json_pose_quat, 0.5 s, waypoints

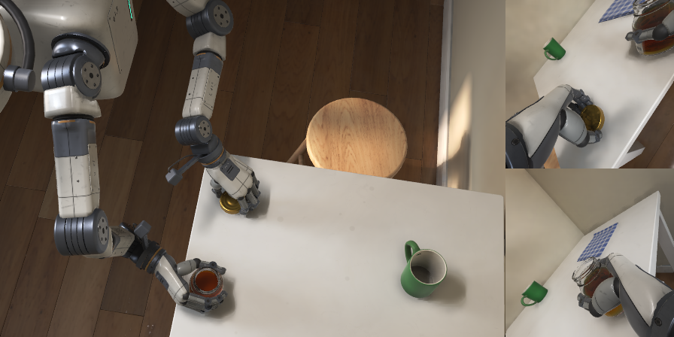R 360 -386 51, 95 24 -19, 24 -97 1, 32, tips 20 22 121, 19 71 122, 4 66 124, -12 70 120, -27 78 109. L 348 -178 15, 0 0 -100, -92 40 0, 51, tips 15 -14 125, 21 -80 126, 4 -81 125, -12 -75 122, -27 -77 109. Camera 454 -872 1528, -4 46 -89, 99 15 3
{"right": {"position": [0.360, -0.386, 0.051], "rotation": [0.073, -0.765, -0.098, -0.633], "gripper": 0.032, "thumb": [0.020, 0.022, 0.121], "index": [0.019, 0.071, 0.122], "middle": [0.004, 0.066, 0.124], "ring": [-0.012, 0.070, 0.120], "little": [-0.027, 0.078, 0.109]}, "left": {"position": [0.348, -0.178, 0.015], "rotation": [0.001, -0.547, 0.837, -0.002], "gripper": 0.051, "thumb": [0.015, -0.014, 0.125], "index": [0.021, -0.080, 0.126], "middle": [0.004, -0.081, 0.125], "ring": [-0.012, -0.075, 0.122], "little": [-0.027, -0.077, 0.109]}}

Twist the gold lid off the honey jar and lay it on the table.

{"right": {"position": [0.360, -0.385, 0.050], "rotation": [0.079, -0.766, -0.096, -0.631], "gripper": 0.017, "thumb": [0.020, 0.043, 0.116], "index": [0.020, 0.060, 0.120], "middle": [0.004, 0.064, 0.123], "ring": [-0.012, 0.067, 0.120], "little": [-0.027, 0.076, 0.109]}, "left": {"position": [0.348, -0.179, 0.015], "gripper": 0.037, "thumb": [0.015, -0.023, 0.124], "index": [0.021, -0.075, 0.126], "middle": [0.005, -0.077, 0.125]}}
